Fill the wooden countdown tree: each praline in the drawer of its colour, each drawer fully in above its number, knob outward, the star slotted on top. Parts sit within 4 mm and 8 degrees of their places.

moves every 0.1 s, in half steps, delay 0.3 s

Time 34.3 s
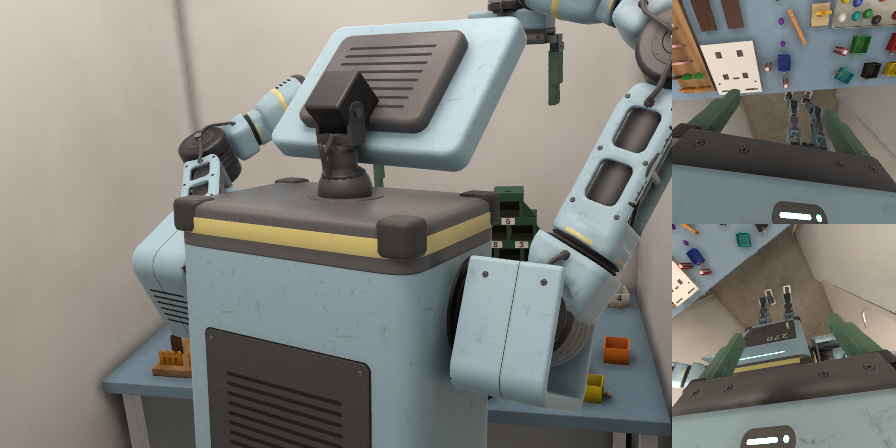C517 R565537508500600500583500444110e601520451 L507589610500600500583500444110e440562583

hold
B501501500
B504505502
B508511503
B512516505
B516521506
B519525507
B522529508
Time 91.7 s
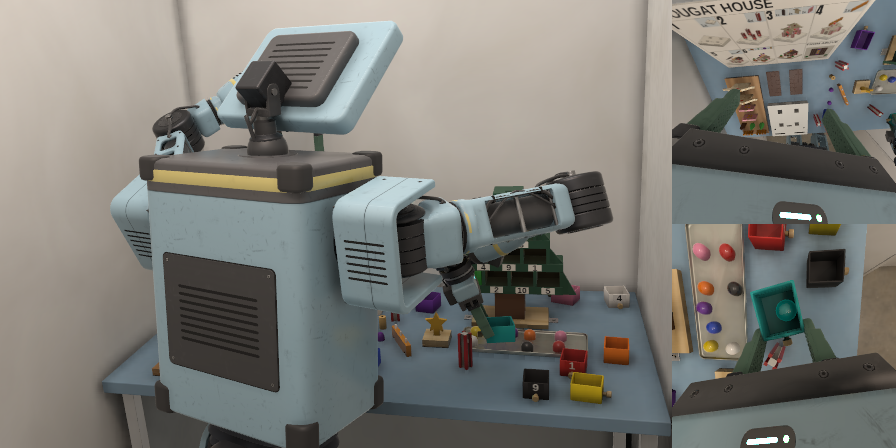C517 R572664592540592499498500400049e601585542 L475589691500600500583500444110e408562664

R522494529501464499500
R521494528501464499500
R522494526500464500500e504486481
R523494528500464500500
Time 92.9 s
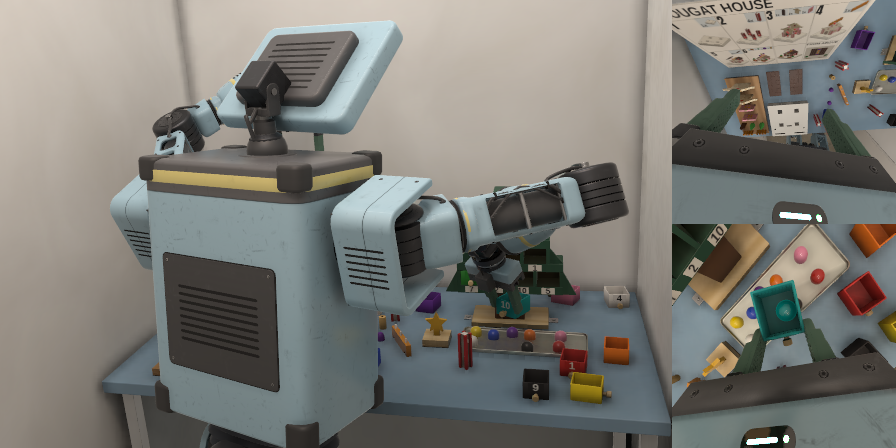C517 R586661611528592528571500429049e604580532 L475589691500600500583500444110e408561664

R522496526500466500500
R519498526500468500500
R518498525500474500500
R516498529500478500500
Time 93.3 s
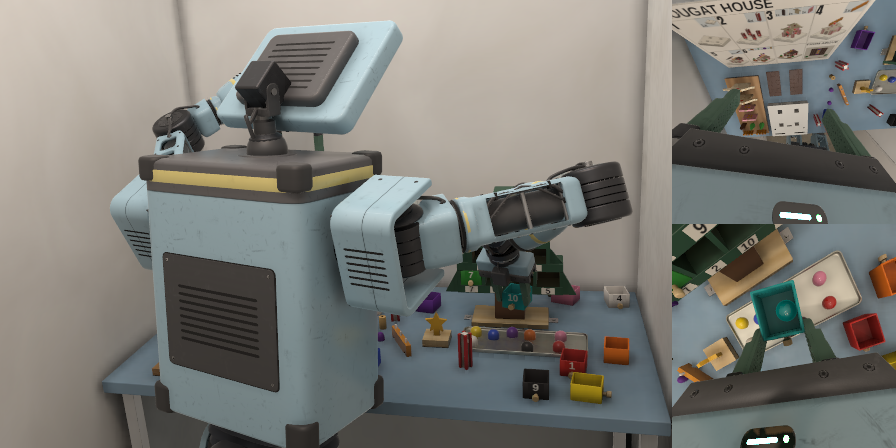C517 R591660617520592535587501450049e604579531 L475589691500600500583500444110e408562664

R514498535501484499500
R514500538501492499500
R514502538500496500500
R511502529
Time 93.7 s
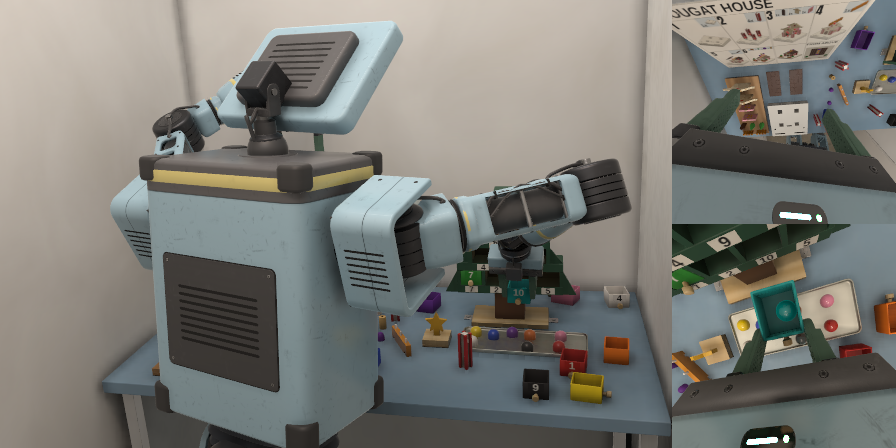C517 R594659623513592538594501467049e603579533 L475589691500600500583500444110e408562664

R508502521
R503502511
hold
hold
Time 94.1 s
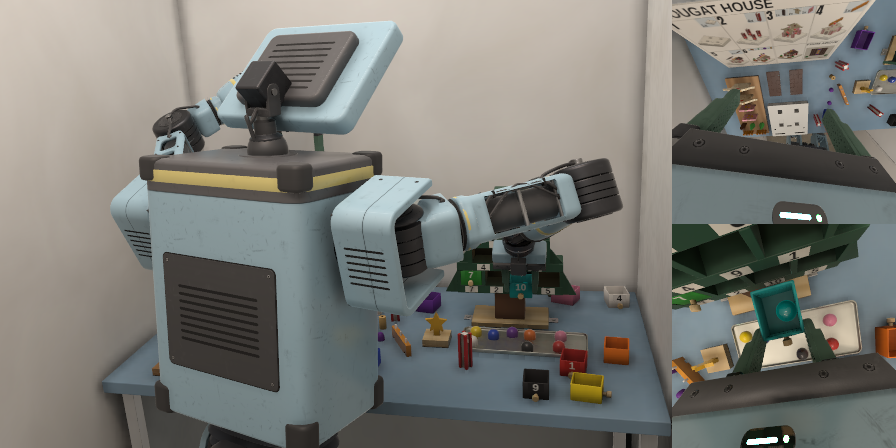C517 R597660630511592538595501470049e602580539 L475589691500600500583500444110e408562664

hold
R502500504
R503500508
R503502511
R502500510
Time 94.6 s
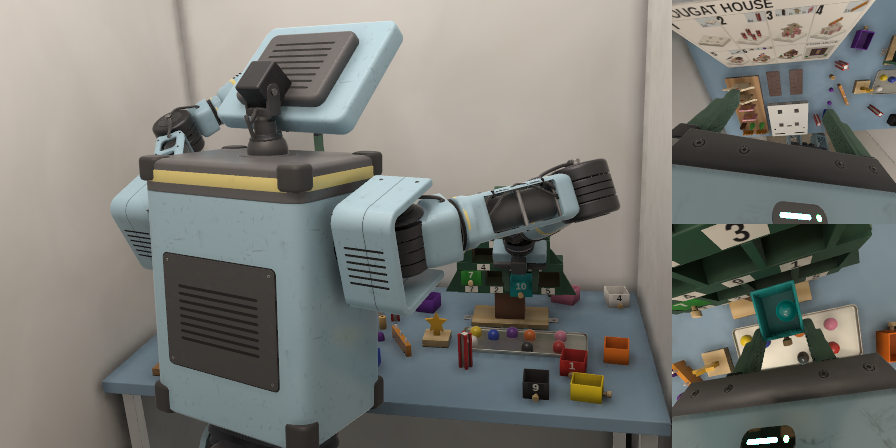C517 R597660631512591539595501470049e602580539 L475589691500600500583500444110e408562664

R502500510
R503500511
R503500511
R503500511
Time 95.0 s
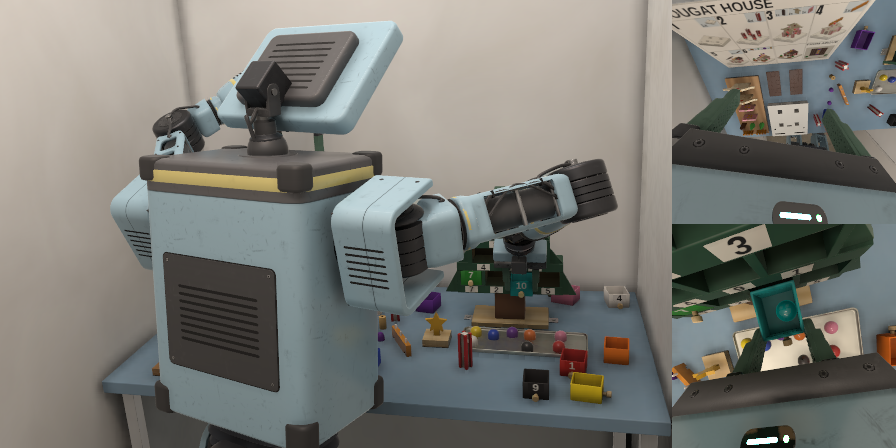C517 R598660633512592539595501470049e601580541 L475589691500600500583500444110e408562664

R503500511
R503500511
R503500511
R503500511
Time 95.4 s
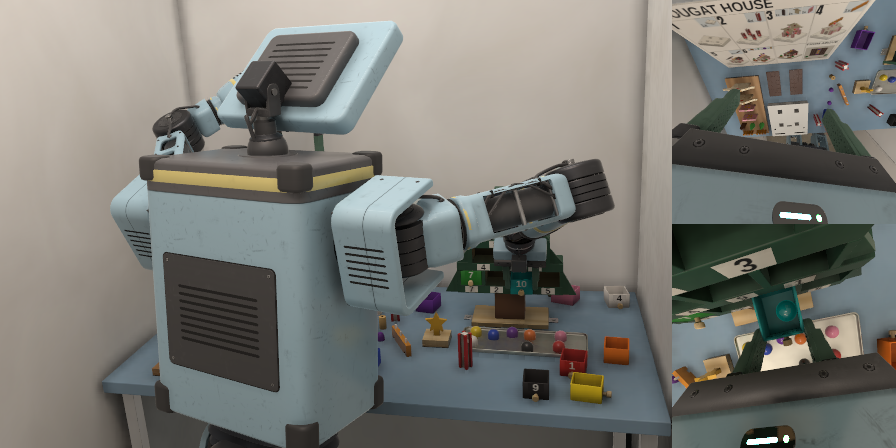C517 R599660636512592539595501470049e601581543 L475589691500600500583500444110e408562664

R503500511
R503498511
R503498511
R503500511
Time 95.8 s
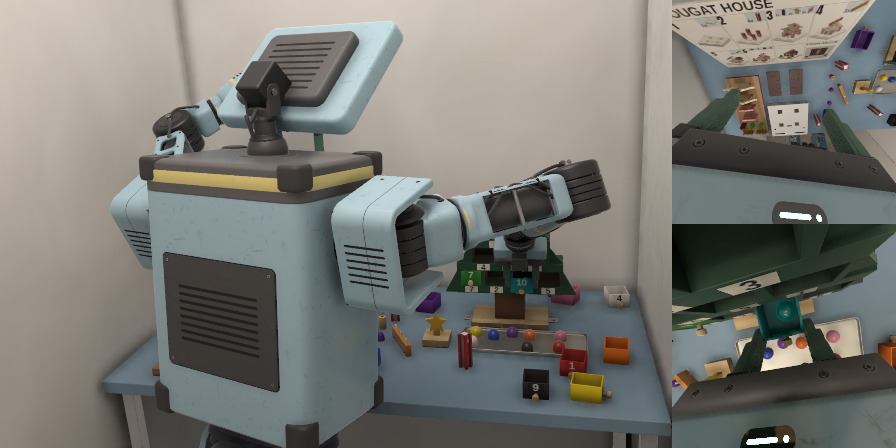C517 R599660638512592539595501470049e600582545 L475589691500600500583500444110e408562664

R505500510
R506500511
R505500513
R506502511
